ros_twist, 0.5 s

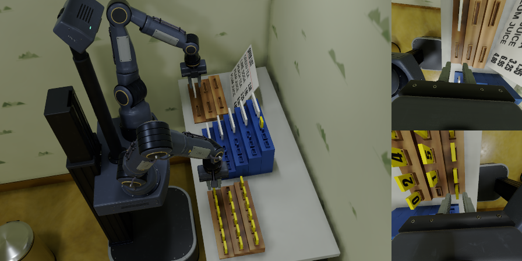R 346 -219 85, 0 0 -100, -100 -1 0, 28. L 345 269 183, 0 0 -100, 100 0 0, 28. Base. Camera 267 -1039 1370, 3 66 -75, 99 -13 -8

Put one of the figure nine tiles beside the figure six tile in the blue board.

right_twist: {linear: {x: -0.001, y: 0.000, z: -0.028}, angular: {x: 0.00, y: 0.00, z: 0.00}}
right_gripper: {position: 0.028}
left_twist: {linear: {x: -0.001, y: 0.000, z: 0.000}, angular: {x: 0.00, y: 0.00, z: 0.00}}
left_gripper: {position: 0.028}
cmd_vel: {linear: {x: 0.000, y: 0.000}, angular: {z: 0.000}}
